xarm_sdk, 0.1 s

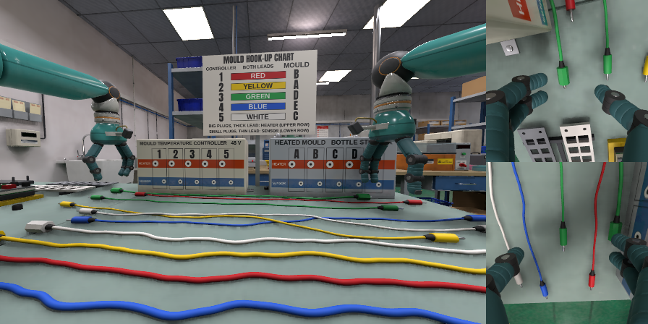R 557 -291 66, 0 0 -100, 100 -2 0, 101, tips 0 -60 146, 12 58 147, -12 58 147. L 651 435 67, 6 -2 -100, -97 25 -6, 54, tips 0 41 146, 12 -30 147, -12 -30 147. Base. Camera 182 6 124, 100 6 -5, 6 -100 0
right.set_servo_cartesian([557.3, -291.1, 66.0, 179.9, 0.2, 88.9])
right.set_gripper_position(678)
right.move_thumb(0.0, -59.5, 146.1)
right.move_index(11.5, 58.1, 147.5)
right.move_middle(-11.5, 58.1, 147.5)
left.set_servo_cartesian([651.5, 435.0, 66.9, -176.5, -0.2, -104.7])
left.set_gripper_position(364)
left.move_thumb(0.0, 41.0, 146.1)
left.move_index(11.5, -30.1, 147.0)
left.move_middle(-11.5, -30.1, 147.0)
base.move(0.0, 0.0, 0.0)

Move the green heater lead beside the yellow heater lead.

right.set_servo_cartesian([556.9, -290.0, 63.0, 179.8, 0.1, 88.9])
right.set_gripper_position(850)
right.move_thumb(0.0, -75.0, 145.8)
right.move_index(11.5, 72.1, 146.5)
right.move_middle(-11.5, 72.1, 146.5)
left.set_servo_cartesian([655.5, 436.3, 61.9, -176.1, -0.1, -105.2])
left.set_gripper_position(276)
left.move_thumb(0.0, 30.0, 146.1)
left.move_index(11.5, -26.4, 147.0)
left.move_middle(-11.5, -26.4, 147.0)
